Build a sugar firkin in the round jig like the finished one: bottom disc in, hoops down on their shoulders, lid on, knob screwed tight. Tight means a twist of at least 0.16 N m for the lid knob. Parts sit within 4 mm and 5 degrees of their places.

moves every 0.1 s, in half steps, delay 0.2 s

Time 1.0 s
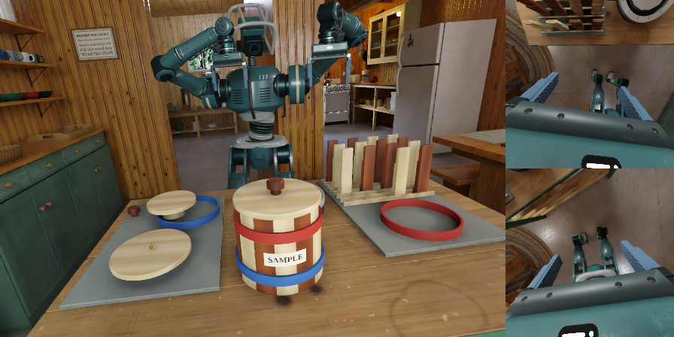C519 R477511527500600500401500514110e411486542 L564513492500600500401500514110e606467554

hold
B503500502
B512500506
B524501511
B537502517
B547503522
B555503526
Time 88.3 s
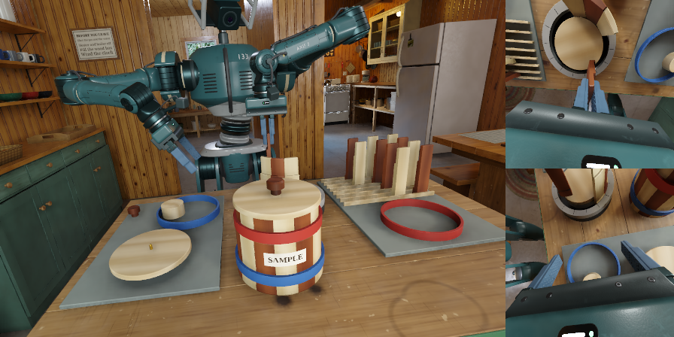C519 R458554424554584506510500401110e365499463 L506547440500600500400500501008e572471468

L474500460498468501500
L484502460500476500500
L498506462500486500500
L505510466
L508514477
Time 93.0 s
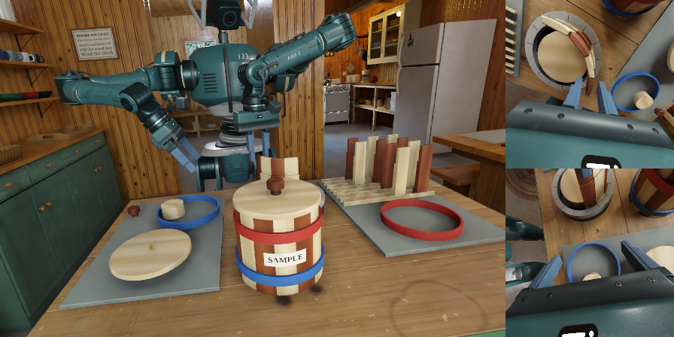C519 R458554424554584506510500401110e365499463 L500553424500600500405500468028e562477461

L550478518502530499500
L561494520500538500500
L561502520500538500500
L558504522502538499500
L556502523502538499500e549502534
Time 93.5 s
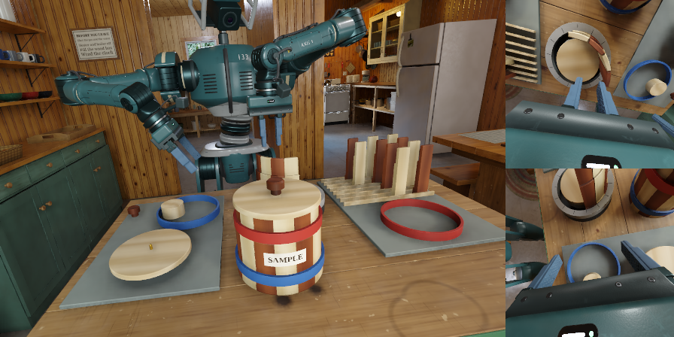C519 R458554424554584506510500401110e365499463 L510545428499600499400499490028e571473467

L558500522500538500500
L560500521500538500500
L560500521500538500500
L557500521502538499500
L556502519502538499500
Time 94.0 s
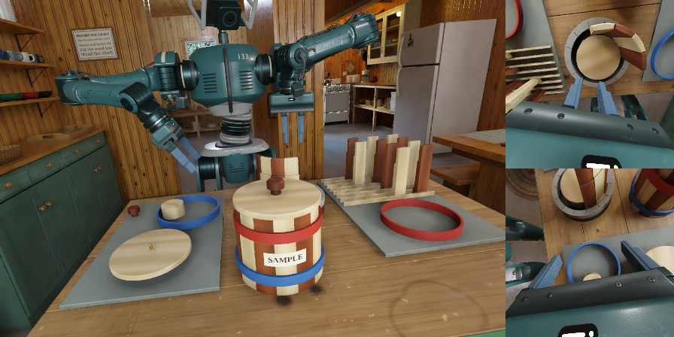C519 R458554424554584506510500401110e365499463 L527546434499600500404499529028e587476478

L557504518500538500500e536506543
L558504520500538500500
L558502520500538500500
L558500520499538498500
L558500520499538498500
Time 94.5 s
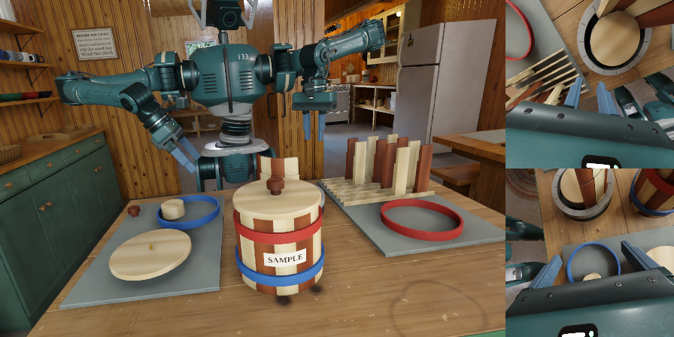C519 R458554424554584506510500401110e365499463 L541546439499600500418499558028e595478488

L558500520502538499500
L560502521502538499500
L560502521500538500500
L558502522500538500500
L556502523500538500500
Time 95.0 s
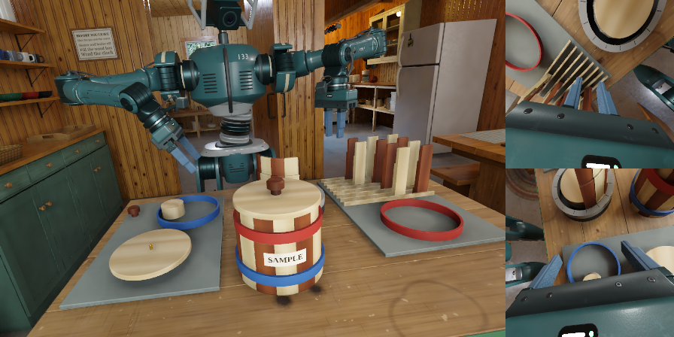C519 R458554424554584506510500401110e365499463 L558547445499600500446500584028e605484504

L556502523499538498500
L558502522499538498500
L557504521500538500500
L548522515500530500500
L534538510502520499500
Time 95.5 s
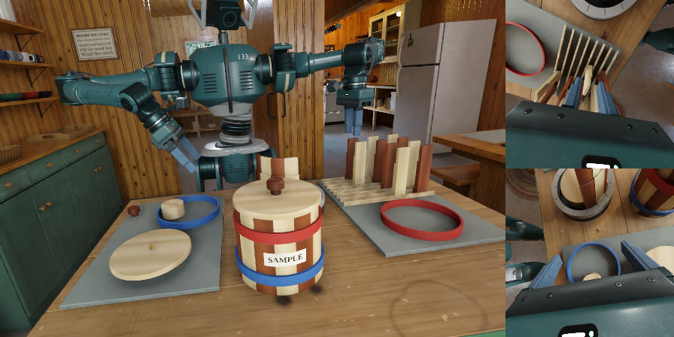C519 R458554424554584506510500401110e365499463 L574547451499600500479500598028e609489518

L518546504502512499500
L506544501
L502540499
L499534498e498496494
L499526498
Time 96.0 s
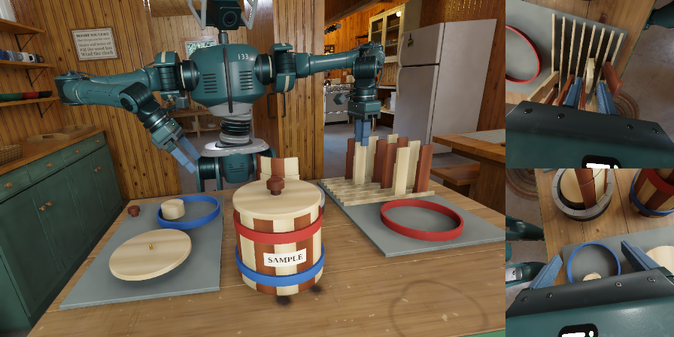C519 R458554424554584506510500401110e365499463 L578557452499600500489500599028e609492520

L499514498
L501508502
hold
L500500500
L497500500500500500472
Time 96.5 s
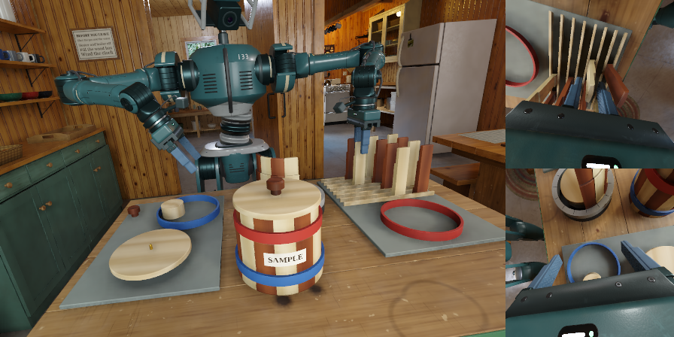C519 R458554424554584506510500401110e365499463 L578562452500600500489500599028e609491519

hold
L500500500
hold
hold
hold
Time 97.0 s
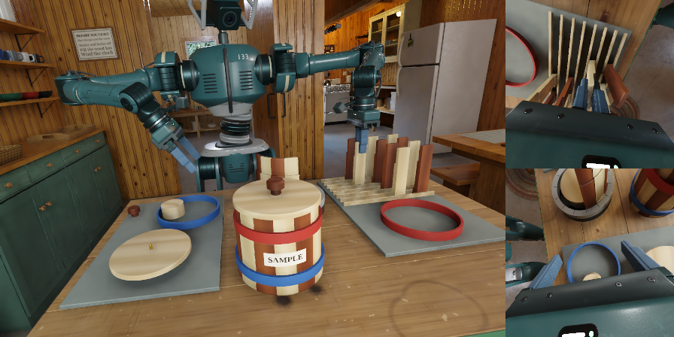C519 R458554424554584506510500401110e365499463 L578562452500600500489500599008e609491519

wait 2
L500496500
L500490500
L498482501
L500476503
L500470500
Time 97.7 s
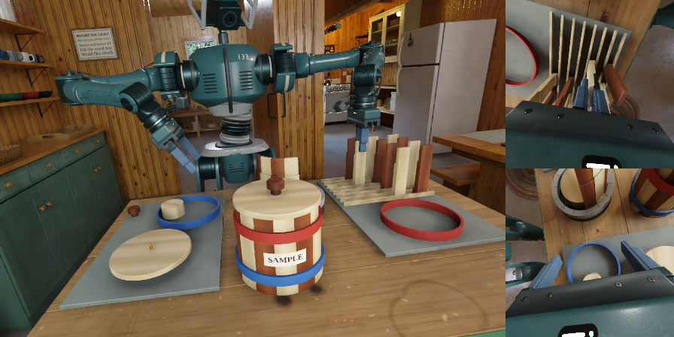C519 R458554424554584506510500401110e365499463 L578561452500600500489500599008e609491519

L497464500500498500500
L482454498500490500500
L463448497500482500500
L441464493500474500500
L426486489500468500500
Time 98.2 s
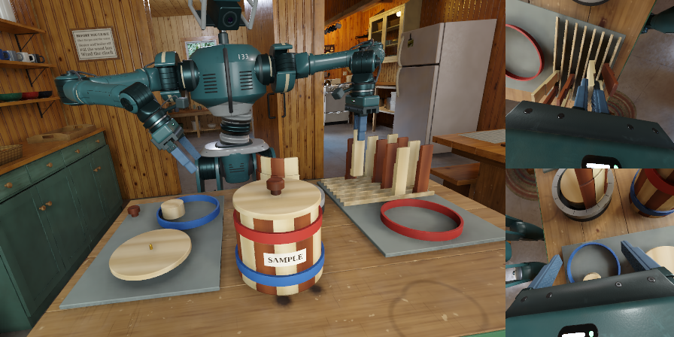C519 R458554424554584506510500401110e365499463 L576551452500600500484500599008e609490520

L423498492500464500500e485474449
L427498494500464500500
L425498492500464503500
L423500489500464503500
L426498487500464500500
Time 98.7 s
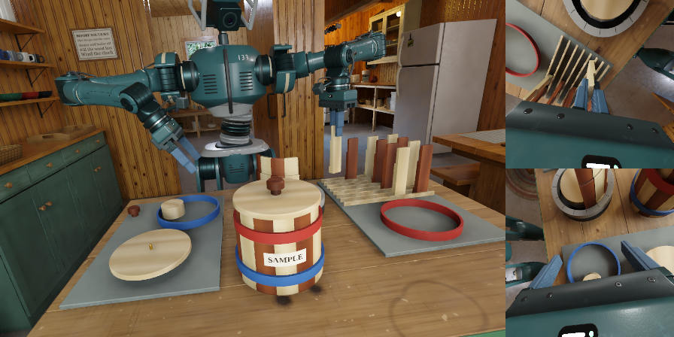C519 R458554424554584506510500401110e365500463 L557547450500600500455500589008e606484509

L427496488500464500500
L426498489500462503500e464476440
L424500491500462503500
L423502489500464500500
L425502488500464500500
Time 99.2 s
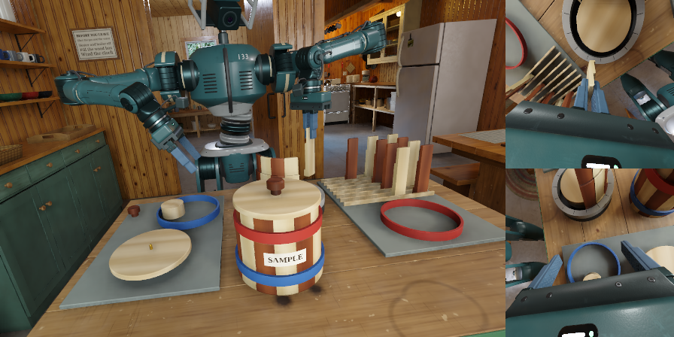C519 R458554424554584506510500401110e365499463 L537547447499600499428500569008e598479492

L423500486498464501500
L422502487498464501500e441484446
L425504488500464500500
L427502484501464502500
L431502483501464502500
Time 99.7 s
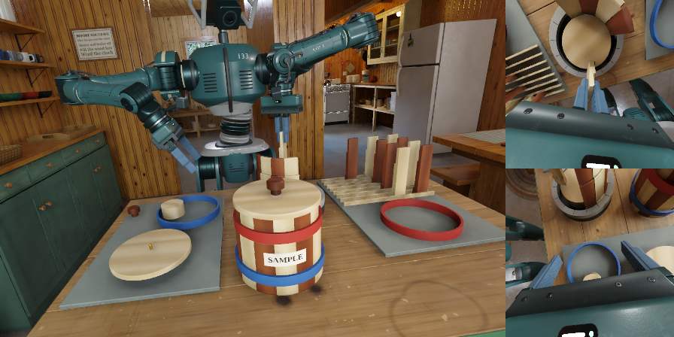C519 R458554424554584506510500401110e365499463 L516548444500600499409500542008e584475476

L436502482500468500500
L449502480500476500500e450494472
L465502476500484500500
L482504471498490501500
L492506469
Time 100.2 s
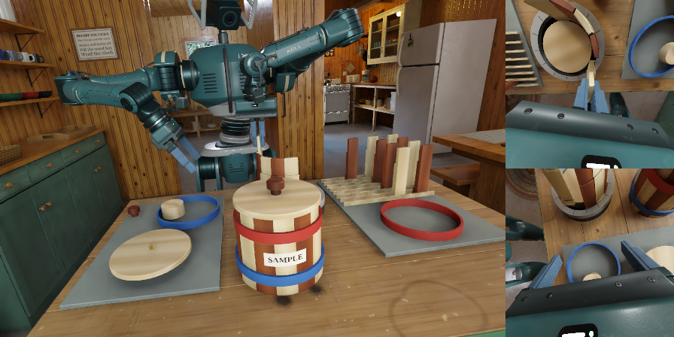C519 R458554424554584506510500401110e365499463 L500548439500600500401500515008e568473465

L500512476
L502516486
L500516493
L499514498
hold
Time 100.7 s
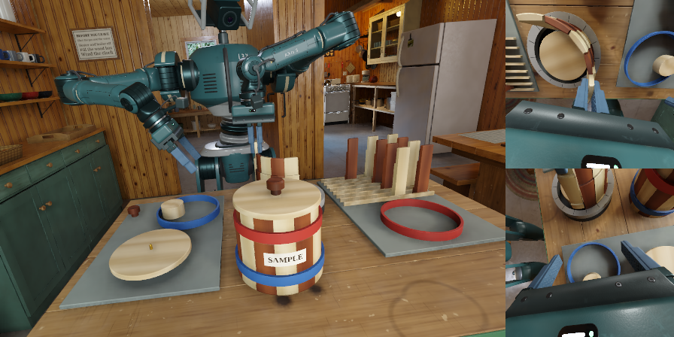C519 R458554424554584506510500401110e365499463 L499551433500600499401500512008e565475462

L500502500
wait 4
L502500499
L504500499503500500500
hold
L503500500
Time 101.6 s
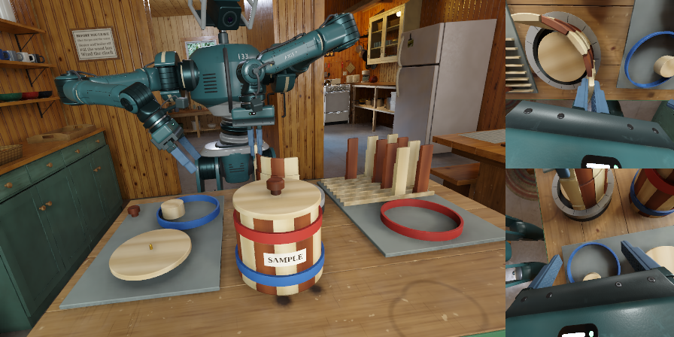C519 R458554424554584506510500401110e365499463 L498553432500600499401500512008e564477462

L502502499
L502506499
L500508500500502500500
L500510500
L500510500
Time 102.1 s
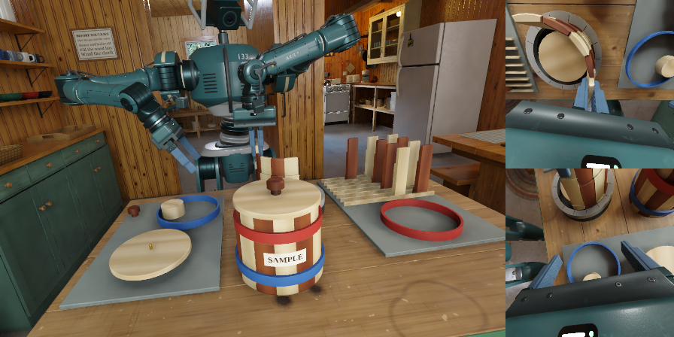C519 R458554424554584506510500401110e365499463 L499553432500600501401500512008e565477462

L502512499
L499512498
L499512498
L500510500
L500506500
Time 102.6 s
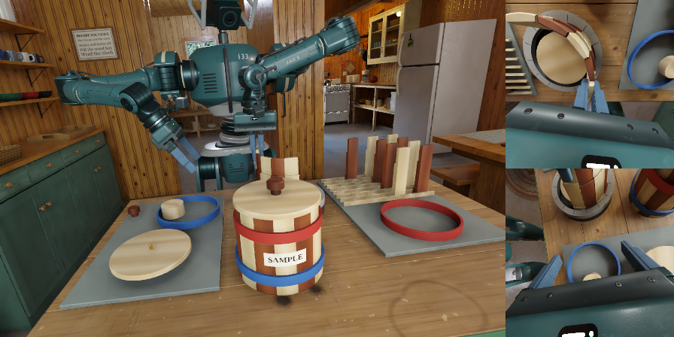C519 R458554424554584506510500401110e365499463 L499556432500600501401500513008e564479461

L500504500
hold
L501502502
hold
L500500500
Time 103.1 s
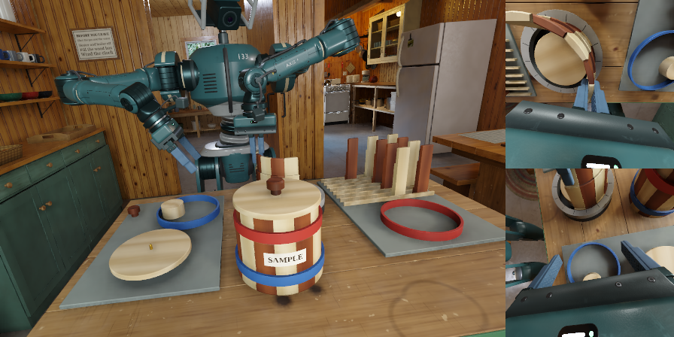C519 R458554424554584506510500401110e365499463 L499558432500600501401500513008e564480461

hold
hold
L500500500500500500520
hold
hold
hold
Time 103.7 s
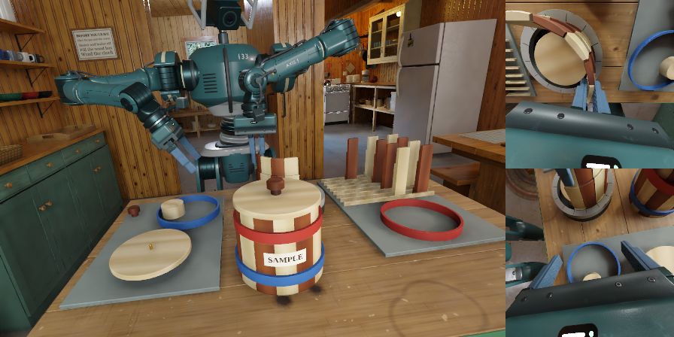C519 R458554424554584506510500401110e365499463 L499558432500600501401500513016e564480461

hold
hold
L500494500
L500486500
L500478500e498482504
L500470500
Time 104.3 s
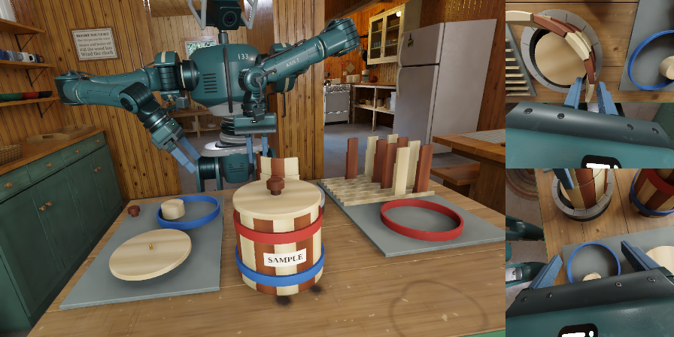C519 R458554424554584506510500401110e365499463 L499557432500600501401500513028e564480461

L498458501
L504448502500502500500
L529460513500514500500
L558476525500528500500
L572492532500534500500
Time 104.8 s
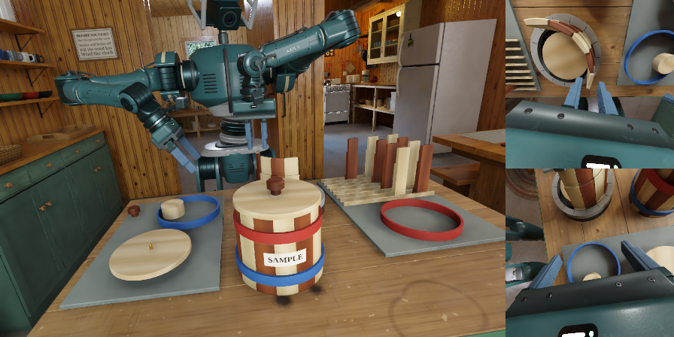C519 R458554424554584506510500401110e365499463 L500547433500600500401500515028e565475463

L574498531500536500500e566500546
L573502533502538499500
L573502533502538499500
L578502533500536500500
L579502532500536500500
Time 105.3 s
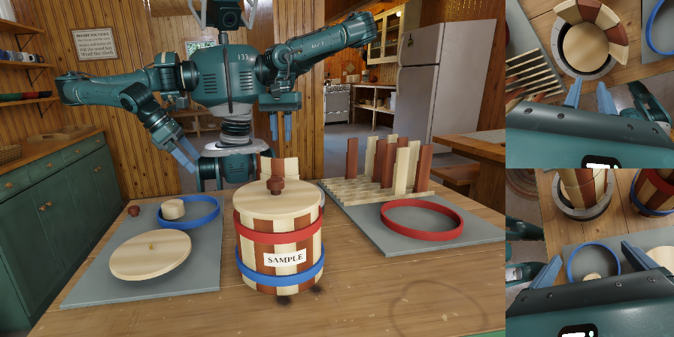C519 R458554424554584506510500401110e365500463 L519545441500600501411499546028e582474474

L581502533500538500500e556512568
L578502533502538499500
L576502534502536499500
L578502533500536500500
L577500531499538498500
